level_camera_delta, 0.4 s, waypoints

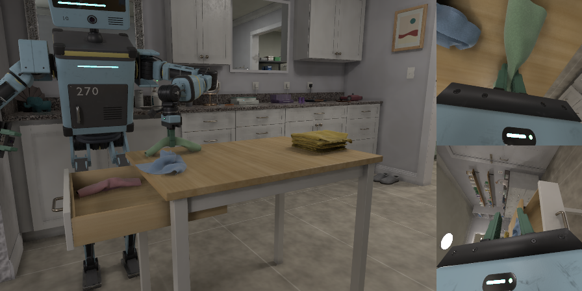R -604 138 851, 89 2 -46, -18 93 -31, 34. L -198 214 1205, 0 100 0, -46 0 89, 9. Base. Camera 1017, 0 18 98, 100 1 0

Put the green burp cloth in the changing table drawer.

R500500500 L487442489500500500499 B500500500
